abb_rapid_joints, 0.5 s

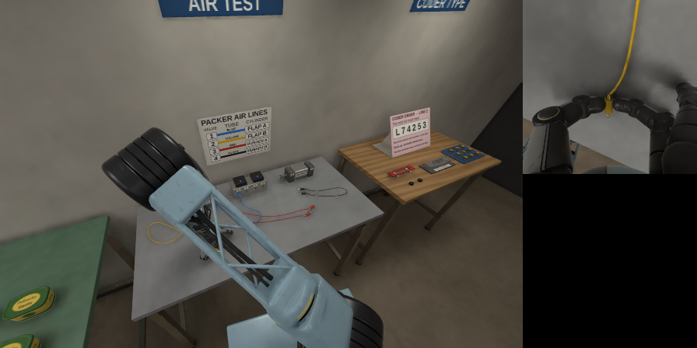R joints -49 50 -22 113 28 28 44, 558 270 8, -4 -12 -99, 80 -60 4, 9, tips 0 -19 158, 30 113 166, 0 14 160, -30 109 169. Torso joints 605. Base. Camera 22 182 915, 73 -19 -65, -26 -97 0
MoveAbsJ [-48.8,50.0,-22.4,113.0,28.2,27.9,44.3], vmax, fine, tool0;
g_MoveTo 9.0;
Set_thumb [0.0,-18.6,157.7];
Set_index [30.3,112.9,165.8];
Set_middle [0.0,13.8,160.0];
Set_ring [-30.3,108.6,169.4];
Set_torso [605.2];
Set_base [0.0,0.0,0.0];

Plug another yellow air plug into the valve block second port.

MoveAbsJ [-48.8,49.4,-22.6,113.0,27.9,28.9,44.3], vmax, fine, tool0;
g_MoveTo 0.0;
Set_thumb [0.0,-16.9,156.5];
Set_index [30.3,105.7,170.9];
Set_middle [0.0,10.7,157.8];
Set_ring [-30.3,107.1,170.2];
